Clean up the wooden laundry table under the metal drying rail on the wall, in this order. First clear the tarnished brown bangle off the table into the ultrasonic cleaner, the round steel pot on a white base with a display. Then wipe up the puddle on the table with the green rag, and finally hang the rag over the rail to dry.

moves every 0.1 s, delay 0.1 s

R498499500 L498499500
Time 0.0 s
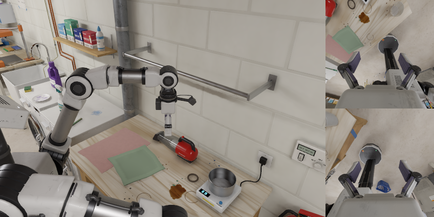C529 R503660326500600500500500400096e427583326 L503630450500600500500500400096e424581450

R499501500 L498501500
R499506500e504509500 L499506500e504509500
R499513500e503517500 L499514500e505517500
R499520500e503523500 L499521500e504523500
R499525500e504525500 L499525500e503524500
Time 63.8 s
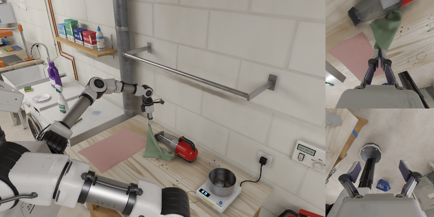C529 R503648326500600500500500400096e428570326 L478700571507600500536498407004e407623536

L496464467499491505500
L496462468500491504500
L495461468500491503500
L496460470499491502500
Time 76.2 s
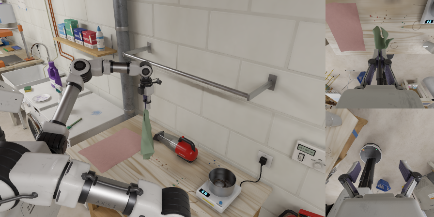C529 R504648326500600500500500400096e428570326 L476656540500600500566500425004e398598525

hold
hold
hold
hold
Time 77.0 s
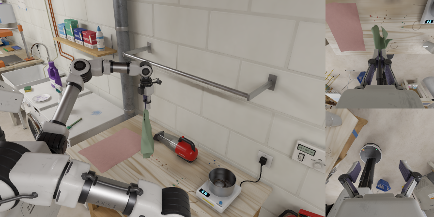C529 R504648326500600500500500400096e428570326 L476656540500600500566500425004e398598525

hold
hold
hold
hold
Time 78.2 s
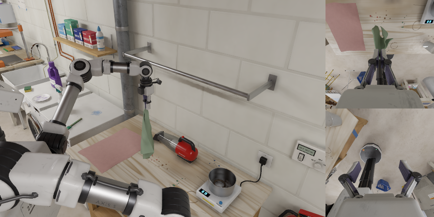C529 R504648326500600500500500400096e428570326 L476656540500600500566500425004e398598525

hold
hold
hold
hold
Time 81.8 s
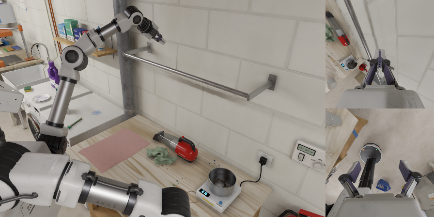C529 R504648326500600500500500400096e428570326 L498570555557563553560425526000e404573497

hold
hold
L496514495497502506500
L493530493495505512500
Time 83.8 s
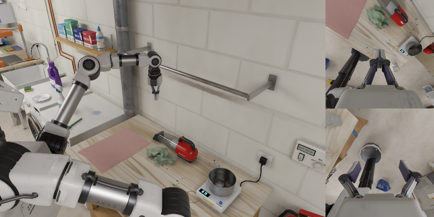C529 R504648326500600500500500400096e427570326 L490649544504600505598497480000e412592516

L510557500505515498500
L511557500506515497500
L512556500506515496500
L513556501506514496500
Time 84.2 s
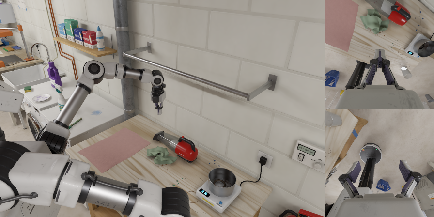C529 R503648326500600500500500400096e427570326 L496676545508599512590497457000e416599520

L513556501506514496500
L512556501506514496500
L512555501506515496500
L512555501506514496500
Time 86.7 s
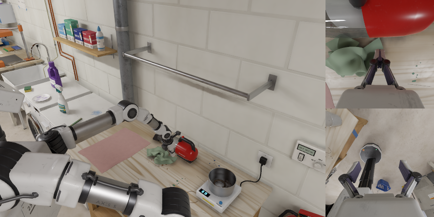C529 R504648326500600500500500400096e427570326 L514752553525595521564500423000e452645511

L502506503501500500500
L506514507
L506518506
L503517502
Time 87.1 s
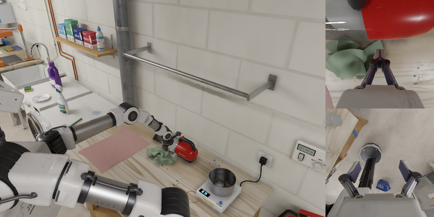C529 R503648326500600500500500400096e427570326 L515756555524595521564500423000e454653509

L499514499
L498511498
L498506498
hold
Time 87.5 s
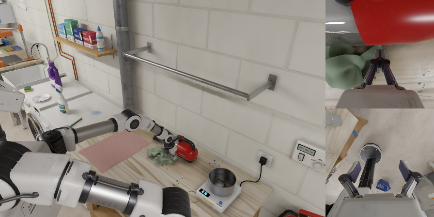C529 R504648326500600500500500400096e427570326 L516762555525595521564500423000e455659507

hold
hold
L499498494500503501500
L500499486499510504500
L502500478498515506500
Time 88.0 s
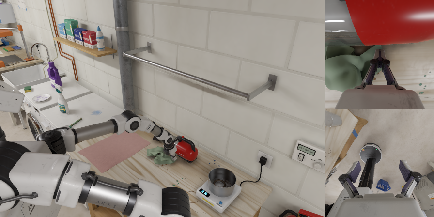C529 R504648326500600500500500400096e427570326 L516763554524595520562501421000e455659507

L502500475498517507500
L502500473498518508500
L502501472498518508500
L501501472498518508500
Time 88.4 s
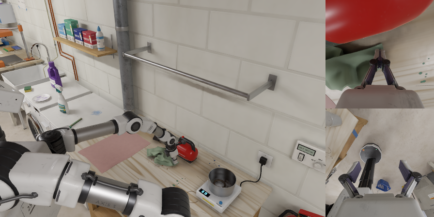C529 R504648326500600500500500400096e427570326 L518763544518598512541504409000e458659503

L501501470498519507500
L500501469498518506500
L500501467498517506500
L499501467499517505500
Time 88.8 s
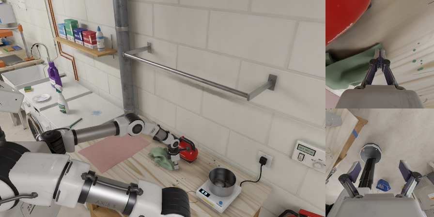C529 R503648326500600500500500400096e427570326 L519764533511599506516505401000e461658498

L498501467499516504500
L498501467499515503500
L498501467499515503500
L498501467499515503500
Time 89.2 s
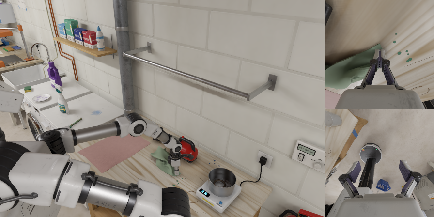C529 R503648326500600500500500400096e427570326 L519764519507600503490504401000e464654493

L498501467499515503500
L498501467499515503500
L499501467499515503500
L499500469499514503500
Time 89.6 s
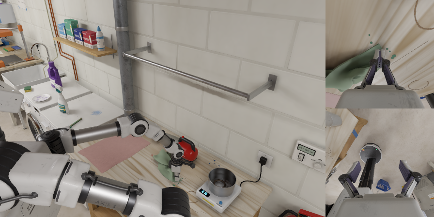C529 R503648326500600500500500400096e427570326 L519764506503600501469502405000e467651487

L498500472499512502500
L498501480499509502500
L498501490
hold
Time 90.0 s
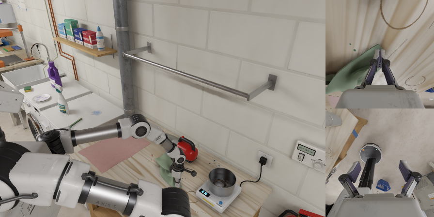C529 R504648326500600500500500400096e427570326 L519764498500600501457501410000e469650482

hold
hold
hold
hold
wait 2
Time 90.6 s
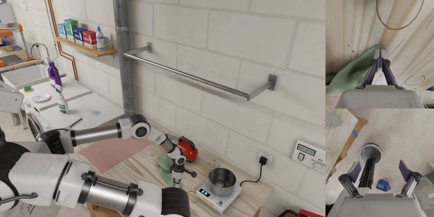C529 R503648326500600500500500400096e427570326 L519764498500600500457500410000e469650482

L498490499500495500500
L498480499500490500510
L499479500500485500508
L499485501501483500514
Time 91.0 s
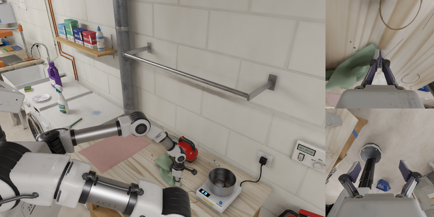C529 R504648326500600500500500400096e427570326 L519759498500600500468500405007e468645483

L499492501501481500500
L500497501501481500515
L500499501501481500500
L500499501501481500508
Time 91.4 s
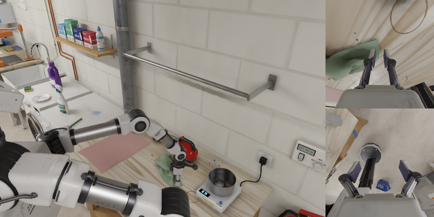C529 R504648326500600500500500400096e427570326 L519757499500600501494501400021e468644483

L500499500501481500500
L500499500502481501508
L500499501502482501500
L499499501501482500508
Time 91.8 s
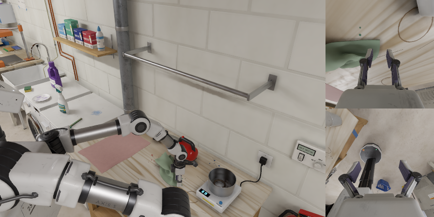C529 R504648326500600500500500400096e427570326 L520757499498600503523504403040e468645482

L499499500501481500500
L500499500501481500508
L500499501501482500500
L500499501501481500507
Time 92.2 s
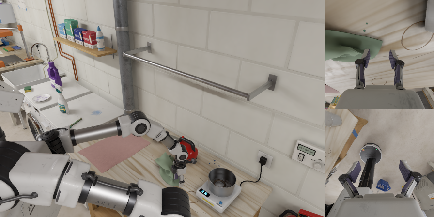C529 R504648326500600500500500400096e427570326 L520757500497600504548505413055e469646482

L499499501501481500500
L500499500502481500508
L500499500502482500500
L499499500501483500500
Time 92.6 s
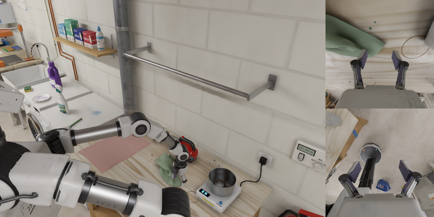C529 R504648326500600500500500400096e427570326 L521757500496600505569507428066e469647481

L499499500500489500500
L499499500500495500500
hold
hold
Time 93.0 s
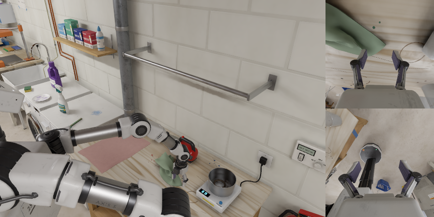C529 R504648326500600500500500400096e427570326 L521757501495600504575507434066e469648482

L498498499
hold
hold
L498502506500495500500
L498505512501491500500
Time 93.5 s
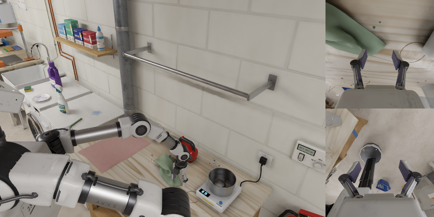C529 R504648326500600500500500400096e427570326 L521757501495600504575507434066e469648482

L497508512501491500500
L498509507500494500500
L498510503
L498510500
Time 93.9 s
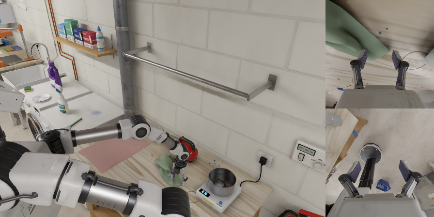C529 R504648326500600500500500400096e427570326 L521761505494600504581507442066e468654483

L498509499
L499508499501500500460
L499504499500500500460
L498500499500500499460
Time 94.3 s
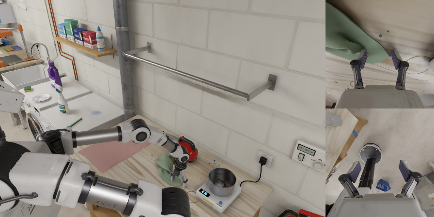C529 R503648326500600500500500400096e427570326 L521764505494600504582507443048e468657483

L497501500500500500490
L498501500500500500490
L499501500500500500490
L498499500500500500490
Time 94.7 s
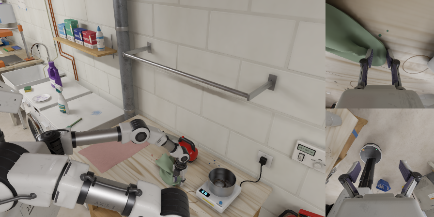C529 R504648326500600500500500400096e427570326 L521764505494600504582507443030e468657483

L498500499500500500490
L498500499500500500490
L498500499500500499490
L498501499500500499493
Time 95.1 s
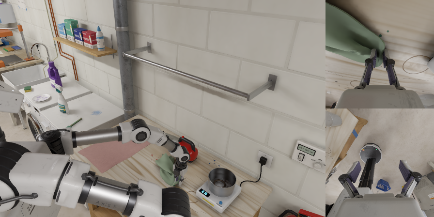C529 R503648326500600500500500400096e427570326 L521764505494600504582507443015e468656483

L498500499500500500493
hold
hold
hold
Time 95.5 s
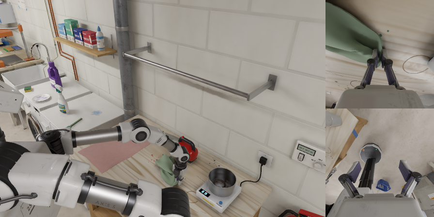C529 R504648326500600500500500400096e427570326 L521764505494600505582508443008e468656483

hold
L497487500499500499500
L495473501
L494460502499500498500
L493453503499500498500
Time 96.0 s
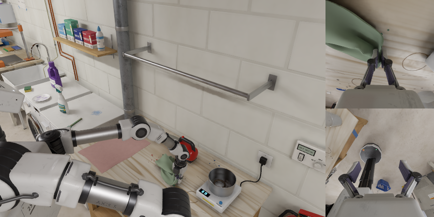C529 R504648326500600500500500400096e427570326 L520758506495600504582506442007e467646486

L492450503499500498500
L492449503499500499500
L492449503498500499500
L492449504
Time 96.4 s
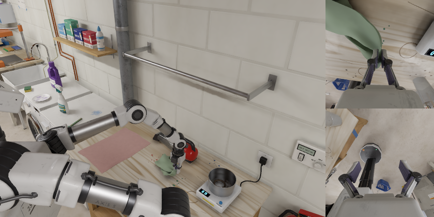C529 R503648326500600500500500400096e427570326 L517736507498600502582502442007e461627491

L490449505499499499500
L489450507
L488449508499499500500
L487449509499499500500
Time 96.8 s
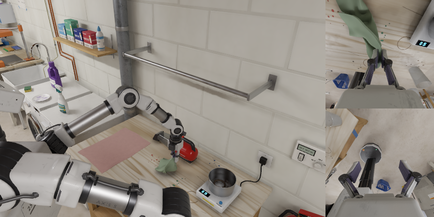C529 R504648326500600500500500400096e427570326 L513716510500600500582500443007e452612497

L486449510
L485449512500499500500
L484449513
L484449514
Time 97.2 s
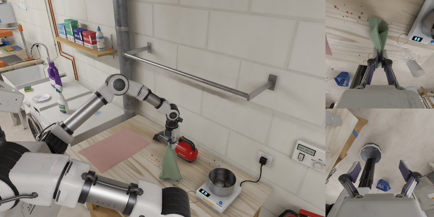C529 R504648326500600500500500400096e427570326 L508696515501600500583499444007e440601503

L483449515500499501500
L482449515500498501500
L482449515
L482450515
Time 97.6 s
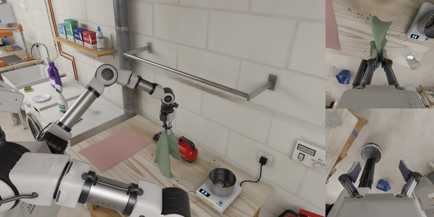C529 R504648326500600500500500400096e427570326 L502678521501600499584499445007e428594508

L483453514501499501500
L485457513501498500500
L488467510
L492476506500499501500
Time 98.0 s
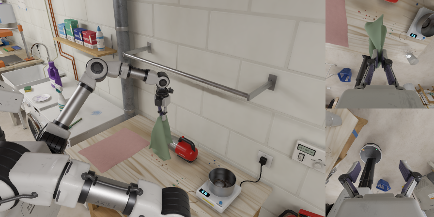C529 R503648326500600500500500400096e427570326 L496660527501600500585499447007e419590510

L495488502
L498495500
hold
hold
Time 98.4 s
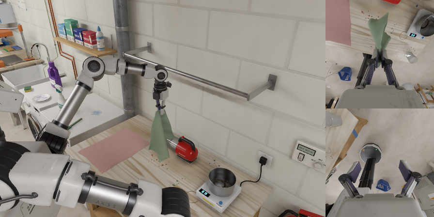C529 R504648326500600500500500400096e427570326 L495657528500600500585500447007e419590510

hold
hold
hold
L498499498
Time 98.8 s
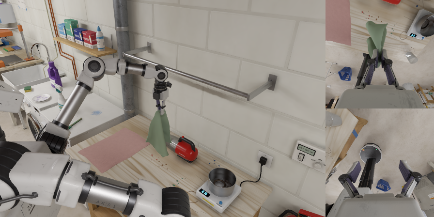C529 R503648326500600500500500400096e427570326 L495657528500600500585500447007e419590510

hold
L498499498
hold
hold
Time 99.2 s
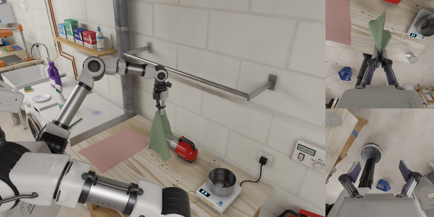C529 R504648326500600500500500400096e427570326 L495657528500600500585500447007e419590510

hold
hold
hold
hold
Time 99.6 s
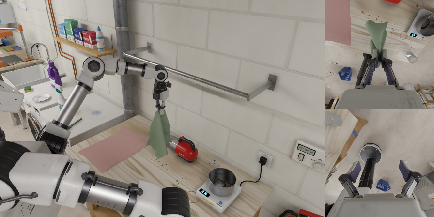C529 R504648326500600500500500400096e427570326 L495657528500600500585500447007e419590510

hold
hold
hold
hold
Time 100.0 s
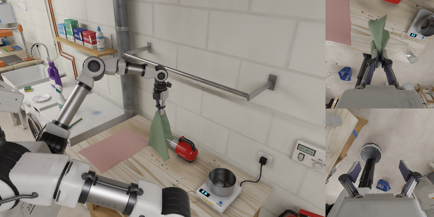C529 R504648326500600500500500400096e427570326 L495657528500600500585500447007e419590510

hold
hold
hold
hold
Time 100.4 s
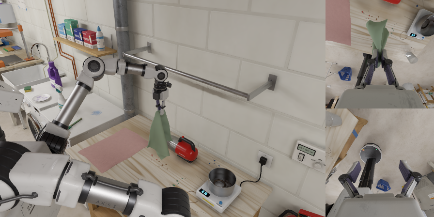C529 R504648326500600500500500400096e427570326 L495657528500600500585500447007e419590510

hold
hold
hold
hold
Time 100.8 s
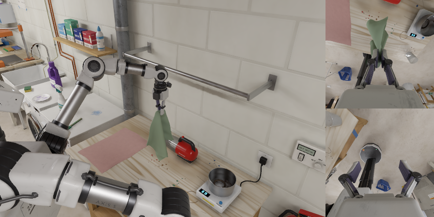C529 R504648326500600500500500400096e427570326 L495657528500600500585500447007e419590510

hold
hold
hold
hold
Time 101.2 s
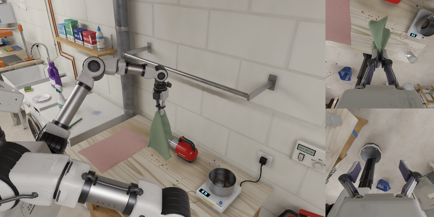C529 R504648326500600500500500400096e427570326 L495657528500600500585500447007e419590510

hold
hold
hold
hold
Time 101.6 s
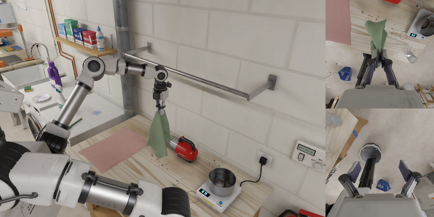C529 R504648326500600500500500400096e427570326 L495657528500600500585500447007e419590510

hold
hold
hold
hold
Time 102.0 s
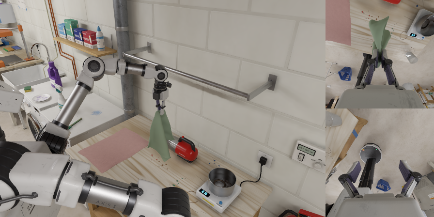C529 R504648326500600500500500400096e427570326 L495657528500600500585500447007e419590510

hold
hold
hold
hold
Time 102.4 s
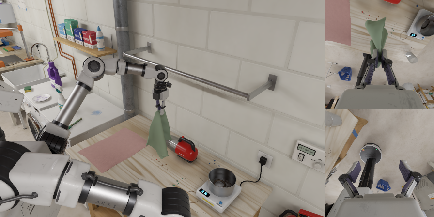C529 R504648326500600500500500400096e427570326 L495657528500600500585500447007e419590510

hold
hold
hold
hold
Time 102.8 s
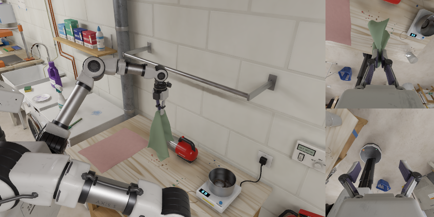C529 R504648326500600500500500400096e427570326 L495657528500600500585500447007e419590510

hold
hold
hold
hold
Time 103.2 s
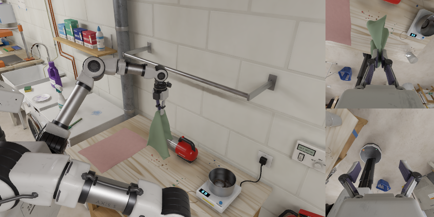C529 R504648326500600500500500400096e427570326 L495657528500600500585500447007e419590510

hold
hold
hold
hold
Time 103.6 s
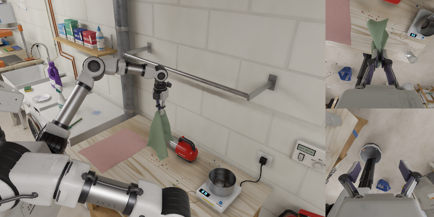C529 R504648326500600500500500400096e427570326 L495657528500600500585500447007e419590510

hold
hold
hold
hold
